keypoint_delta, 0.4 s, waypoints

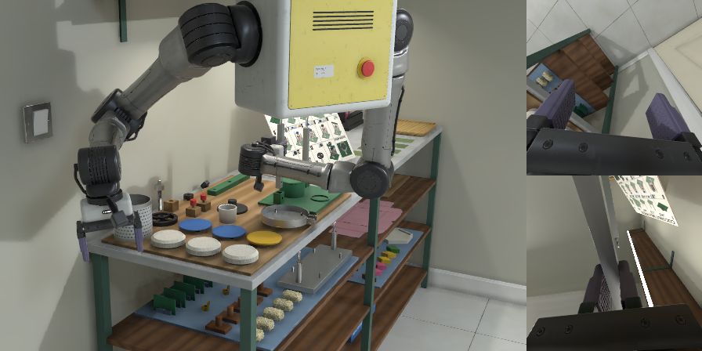R 55 476 1934, 45 2 89, -89 0 45, 16. L -292 519 1258, 9 100 4, -96 9 -27, 94. Base. Camera 668, 0 28 96, 100 -2 0

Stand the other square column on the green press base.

R500505500493496502505496496 L500500500 B500500500
